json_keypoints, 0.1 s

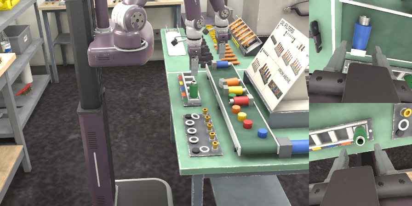R 332 -3 1027, -1 -1 -100, -1 -100 1, 57. L 511 262 996, 1 0 -100, -1 -100 0, 56. Base. Camera 118 -1517 1683, 2 88 -47, 100 -4 -4
{"right": {"points": [332.7, -2.0, 1146.7, 332.4, 35.3, 1026.4, 331.3, -41.4, 1027.0]}, "left": {"points": [510.1, 262.2, 1116.3, 510.8, 224.0, 996.3, 511.5, 300.3, 996.3]}, "base": [0.0, 0.0, 0.000]}

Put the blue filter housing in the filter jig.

{"right": {"points": [333.0, -1.9, 1146.6, 332.6, 35.3, 1026.2, 331.6, -41.4, 1027.0]}, "left": {"points": [511.2, 261.9, 1095.2, 511.9, 223.7, 975.3, 512.5, 300.1, 975.2]}, "base": [-0.1, -0.1, 0.000]}
